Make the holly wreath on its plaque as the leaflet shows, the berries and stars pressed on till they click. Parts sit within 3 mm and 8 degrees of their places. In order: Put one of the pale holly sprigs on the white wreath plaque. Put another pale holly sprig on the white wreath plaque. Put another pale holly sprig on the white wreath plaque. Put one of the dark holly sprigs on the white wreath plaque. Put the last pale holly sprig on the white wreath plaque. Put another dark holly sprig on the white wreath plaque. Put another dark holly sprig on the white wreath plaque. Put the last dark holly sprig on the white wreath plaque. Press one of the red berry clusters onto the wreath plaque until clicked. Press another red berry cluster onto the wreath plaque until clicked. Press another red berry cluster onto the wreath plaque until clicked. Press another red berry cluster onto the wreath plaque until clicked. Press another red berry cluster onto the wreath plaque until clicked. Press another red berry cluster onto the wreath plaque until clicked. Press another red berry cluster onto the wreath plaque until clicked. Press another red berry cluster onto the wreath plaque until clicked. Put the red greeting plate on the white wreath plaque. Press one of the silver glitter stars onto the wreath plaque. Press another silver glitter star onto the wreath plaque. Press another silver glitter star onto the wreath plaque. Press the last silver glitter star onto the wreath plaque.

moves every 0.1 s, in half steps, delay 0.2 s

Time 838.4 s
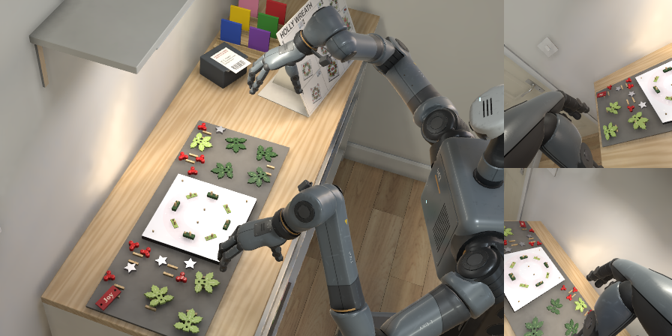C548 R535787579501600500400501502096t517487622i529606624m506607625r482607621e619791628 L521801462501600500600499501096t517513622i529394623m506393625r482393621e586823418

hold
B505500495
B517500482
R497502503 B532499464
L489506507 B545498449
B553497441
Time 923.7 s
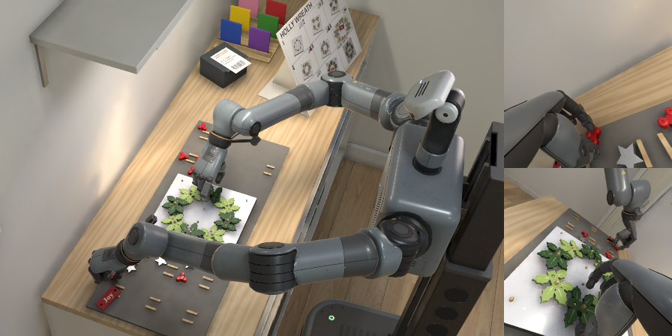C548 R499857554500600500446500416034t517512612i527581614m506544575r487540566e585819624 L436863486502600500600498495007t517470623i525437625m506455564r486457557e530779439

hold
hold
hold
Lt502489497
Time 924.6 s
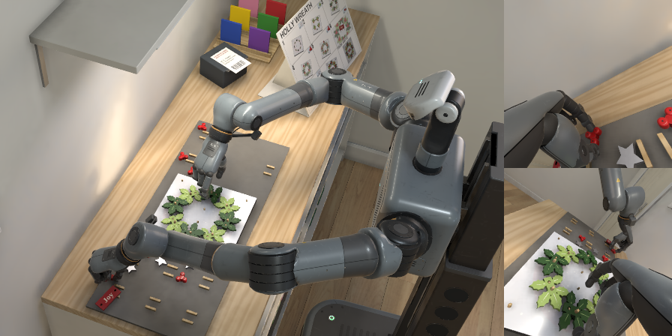C548 R500854554500600500446500416052t517501621i528595624m506544575r487540566e584818624 L436863486502600500600498495007t516470623i525437625m506455564r486457557e530779439

hold
Rt500498499i500501500
hold
R498498496500498500500t500503501i499491501
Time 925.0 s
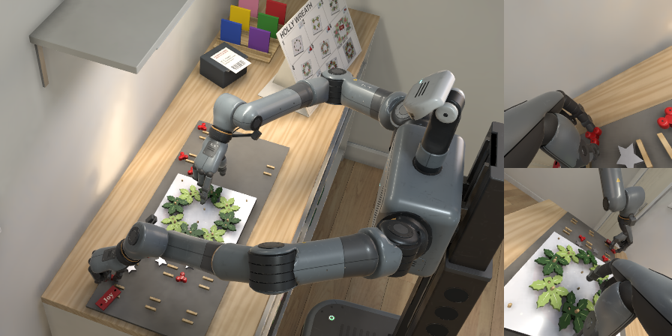C548 R500854554500600500446500416070t517488622i529605624m506544575r487540566e584818624 L436863486502600500600498495007t516470623i525437625m506455564r486457557e530779439

R495494491503496501500t500509502i499488502
R493492477504490500500t500514502i499488501
R485492454507480501500t500515501i499489500
R475494434510472502500t500511500i499490500
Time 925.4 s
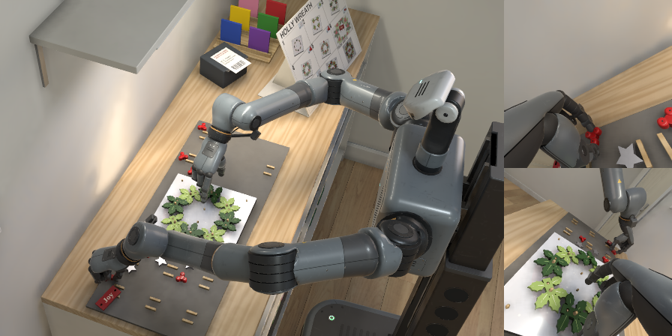C548 R499854553500600501448501414060t517493623i528596625m506544575r487540566e583817623 L436863486502600500600498495007t516470623i525437625m506455564r486457557e530779439

R471496421512466505500t500509500i499490500
R472500418512464505500t500501500i500498500
R475498416512464505500t500506500i499495500m500500499r500500499
R476498418511464508500t500501500i500498500m500500501r500500501
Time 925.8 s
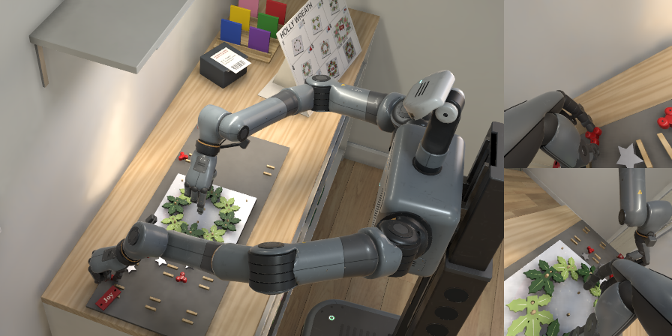C548 R493853537496600509472508404039t517508624i527583625m506544575r487540566e569815609 L436863486502600500600498495007t516470623i525437625m506455564r486457557e530779439

R477502424511466508500
R482508438508472507500t500501500m500500501r500500501
R489510461505484504500
R494510483502492504500
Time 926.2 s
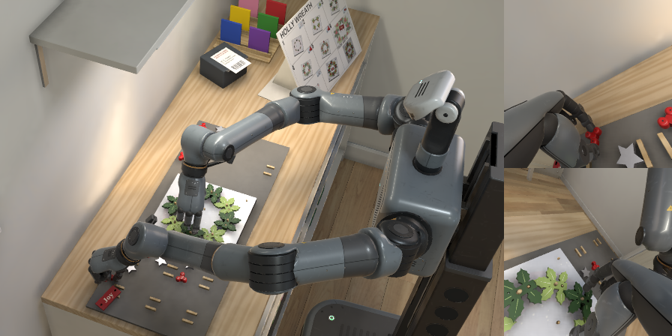C548 R489853523490598515494514401037t517509624i527581625m506544575r487540567e561812596 L436863486502600500600498495007t516470623i525437625m506455564r486457557e530779439

Ri500497500m500500499
R500502500t500505500i499492499m500500498r500500498
Rt500501500i500500499m500500499r500500499
Ri500503500
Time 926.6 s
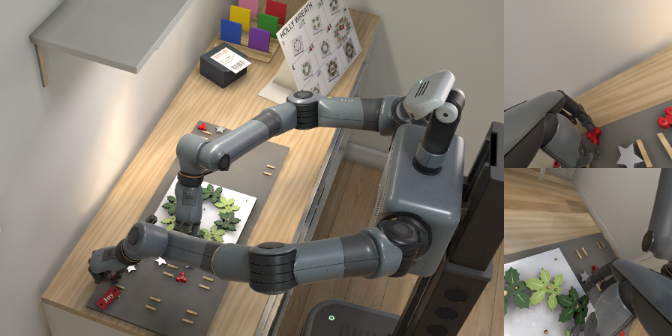C548 R487855519487598515499515401033t517511624i526578625m506544574r487540567e558811590 L436863486502600500600498495007t516470623i525437625m506455564r486457557e530779439

R500500500m500500501r500500501
R500506500
R499512498497502499500
R498514496
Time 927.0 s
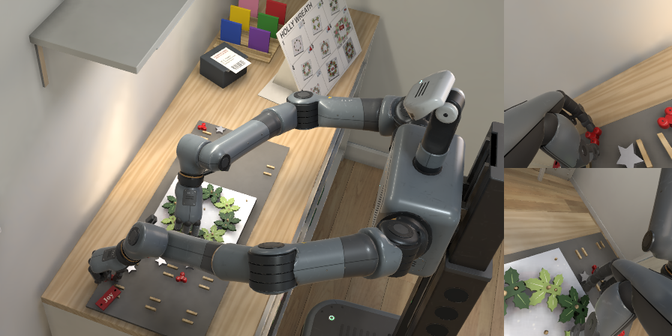C548 R487856519487598515499515401034t517512624i527581625m506544575r487540567e558811590 L436863486502600500600498495007t516470623i525437625m506455564r486457557e530779439

R499514498
R501516497e500500500
R501516497
R500510500
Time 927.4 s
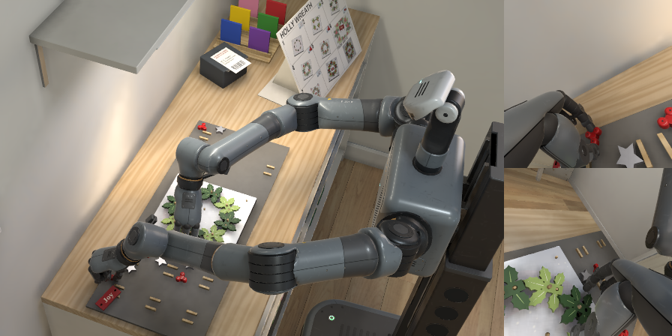C548 R487859518487598514498514401034t517511624i527581625m506544575r487540567e559813589 L436863486502600500600498495007t516470623i525437625m506455564r486457557e530779439

R500506500
hold
hold
hold
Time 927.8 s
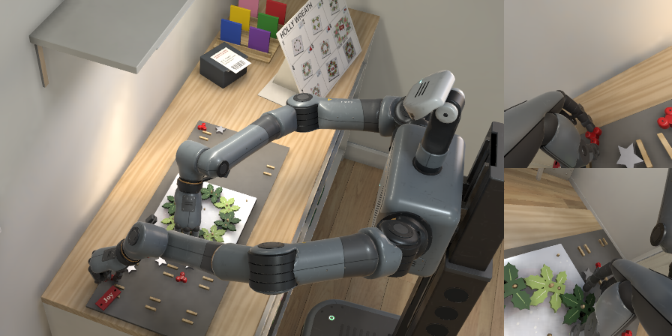C548 R487861518487598514498514401034t517511624i527581625m506544575r487540567e559813589 L436863486502600500600498495007t516470623i525437625m506455564r486457557e530779439

Rt500505500i500496500
Ri499495500
hold
Rt500504500i499494500
Rt500499500i499494500
Ri499494500
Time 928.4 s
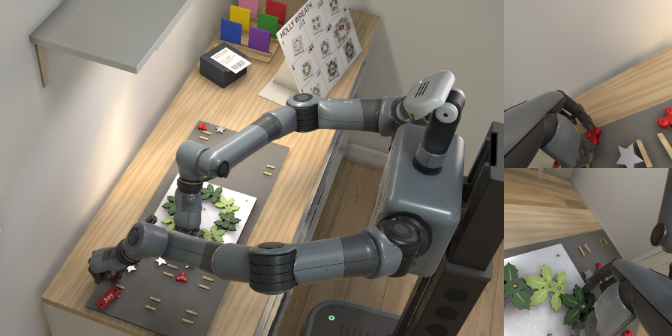C548 R487861518487598514498514401028t517515624i526576625m506544575r487540567e559813589 L436863486502600500600498495007t516470623i525437625m506455564r486457557e530779439

Ri499494500
R500500500t501502499i500497499
Rt501508499i500494498m500500499r500500499
Rt501513498i499490497m500500497r500500497
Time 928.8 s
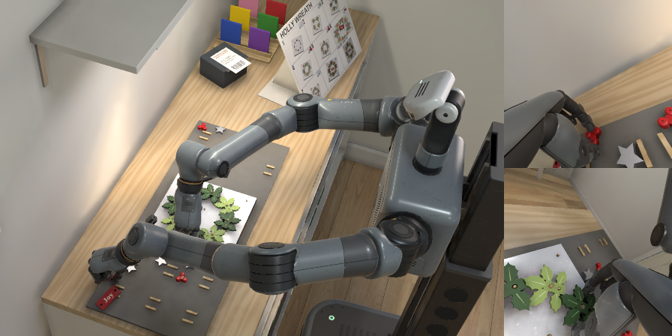C548 R487861518487598514498514401027t517514624i526571625m506544575r487540567e559813589 L436863486502600500600498495007t516470623i525437625m506455564r486457557e530779439

Rt500513498i499489497
Ri499488497m500500497r500500497
Rm500500497r500500497
Rt502511499m500500497r500500497
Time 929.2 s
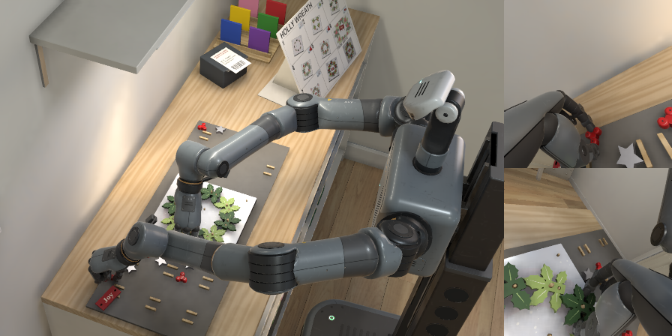C548 R487861518487598514498514401023t516518623i526570624m506544572r487540564e559813589 L436863486502600500600498495007t516470623i525437625m506455564r486457557e530779439

Rm500500497r500500497
R500496500500502500500
R501490502499506498500t502512498m500500497r500500497
R501484502495516496500
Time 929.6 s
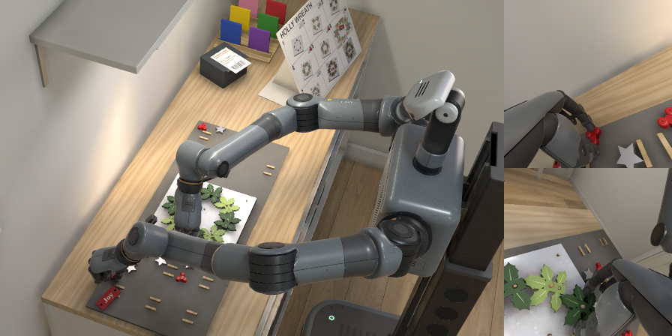C548 R487861518487598514498514401023t516518623i526569624m506544568r487540560e559813589 L436863486502600500600498495007t516470623i525437625m506455564r486457557e530779439

R499482503489534492500
R496486506484548490500m500500497r500501499
R496492509482554491500
R496496506483548493500
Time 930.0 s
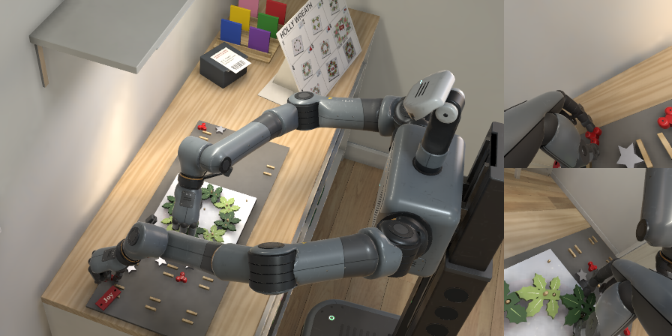C548 R487857518495599509475508403022t516518623i526570624m506544566r487540558e560814593 L436863486502600500600498495007t516470623i525437625m506455564r486457557e530779439

R498500501489530497500m500501499r500501499
R498502501495514498500
hold
R500500500500502500500
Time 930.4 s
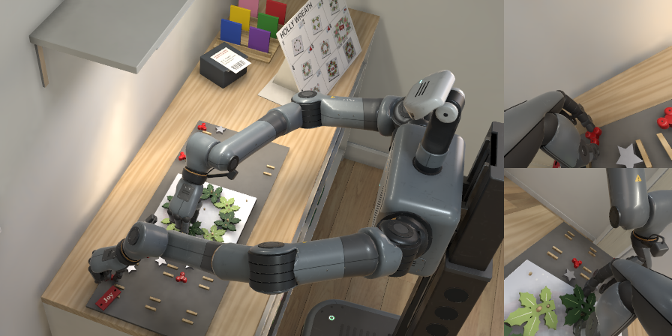C548 R486857518500600501452501412023t516518623i526570624m506545563r487542557e563817597 L436863486502600500600498495007t516470623i525437625m506455564r486457557e530779439

hold
hold
hold
R500502500500506500500
R502504499500508500500
